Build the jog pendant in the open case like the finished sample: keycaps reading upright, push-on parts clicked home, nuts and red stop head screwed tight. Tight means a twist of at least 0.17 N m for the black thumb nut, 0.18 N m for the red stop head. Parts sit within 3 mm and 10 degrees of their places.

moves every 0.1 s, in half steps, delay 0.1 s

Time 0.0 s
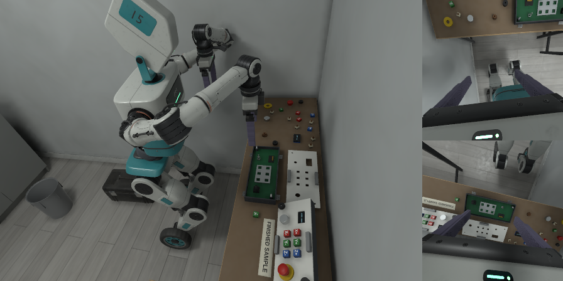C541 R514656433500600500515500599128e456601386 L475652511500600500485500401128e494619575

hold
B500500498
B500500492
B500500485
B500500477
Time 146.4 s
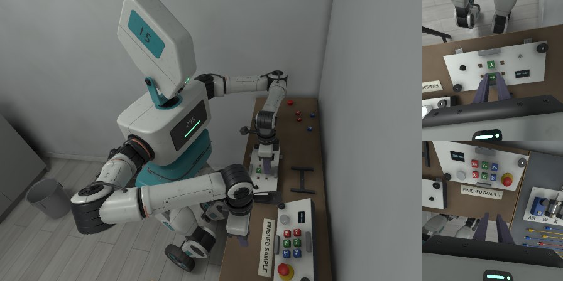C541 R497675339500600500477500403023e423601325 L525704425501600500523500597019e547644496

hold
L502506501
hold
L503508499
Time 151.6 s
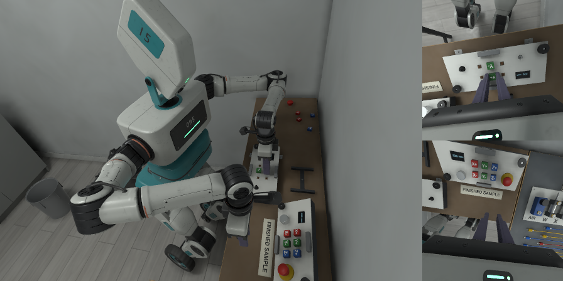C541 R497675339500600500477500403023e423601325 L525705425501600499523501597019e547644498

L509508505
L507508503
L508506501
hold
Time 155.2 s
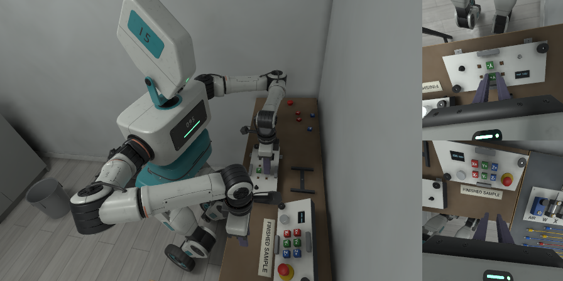C541 R496675339500600500477500403023e423601325 L525704425500600499523501597019e547644498

hold
L511508500
L510506497
L510506497
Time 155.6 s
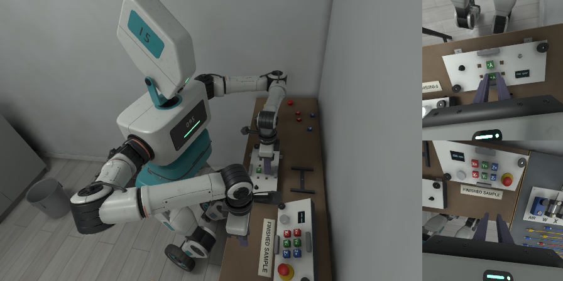C541 R496675339500600500477500403023e423601325 L526704425500600500524500597019e547644497

L508506495
L507506494
L505506491
L504506489
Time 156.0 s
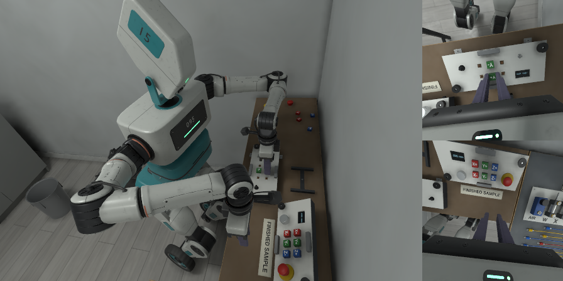C541 R497675340500600500477500403023e423601325 L526704425500600501523499597019e547644496

L502506490
L502504490
L502504490
L499504491
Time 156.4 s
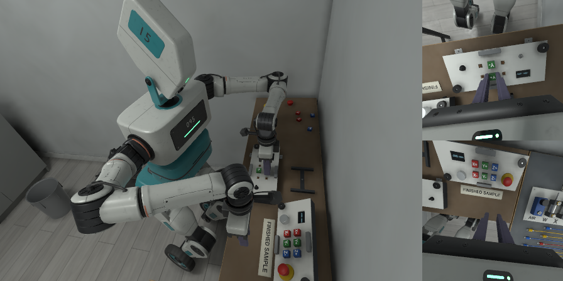C541 R497675340500600500477500403023e423601325 L525704424501600502523498597019e547644495

L497506492
L495504492
L493506491
L490506492
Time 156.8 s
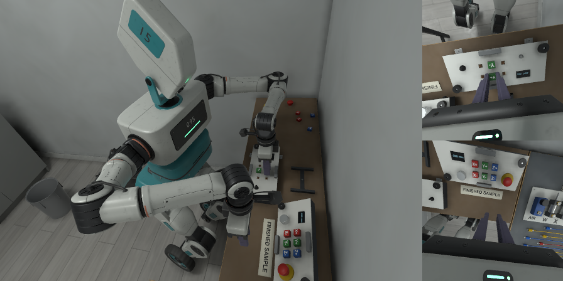C541 R497675340500600500477500403023e423601325 L525704424502600502523498597019e547644494

L490504494
L491504496
L494506500
L497506501
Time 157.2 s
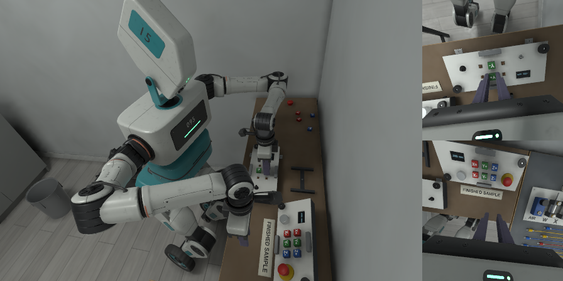C541 R497675339500600500477500403023e423601325 L525704424503600501523499597019e547644495

L499506502
L501506503
hold
L500506500
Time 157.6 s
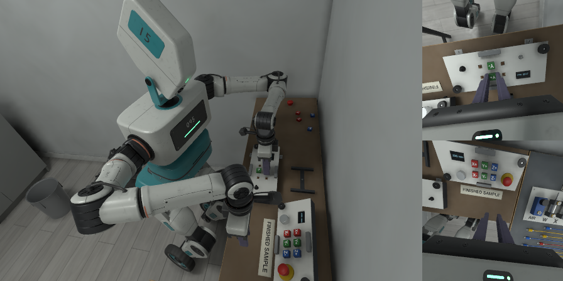C541 R497675339500600500477500403023e423601325 L525704425501600500523500597019e547644496

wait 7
L499508502
L499506504
L498506506
L498508506
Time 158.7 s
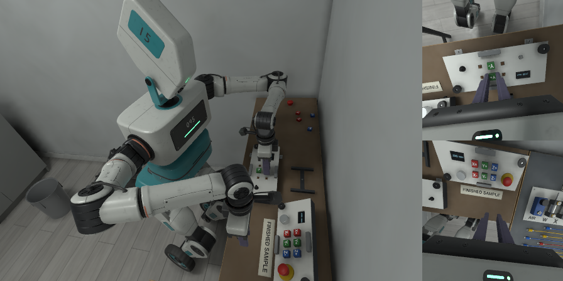C541 R497675339500600500477500403023e423601325 L525704425502600499523500597019e547644497

L497508507
L496506509
L498506512
L498508512
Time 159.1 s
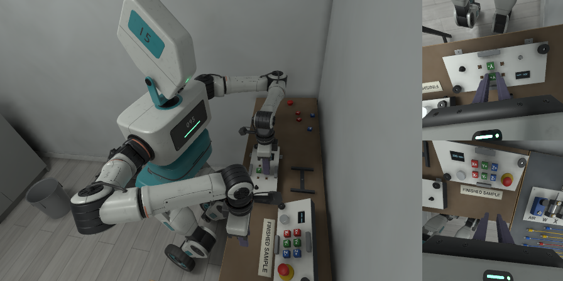C541 R497675339500600500477500403023e423601325 L525704425502600498523501597019e547645497

L498508512
L499508514
hold
L501508515
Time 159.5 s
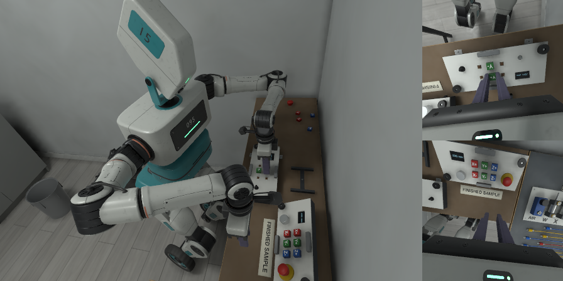C541 R497675339500600500477500403023e423601325 L525704425502600497523502597019e547645499

L501510513
L501510509
L500510504
L501508503
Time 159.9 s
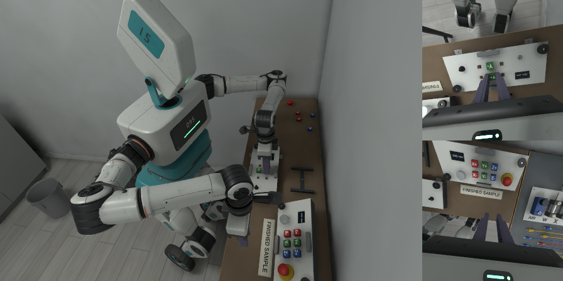C541 R497675339500600500477500403023e423601325 L525704425501600497523502597019e547645499

L502508501
L500508506
hold
hold
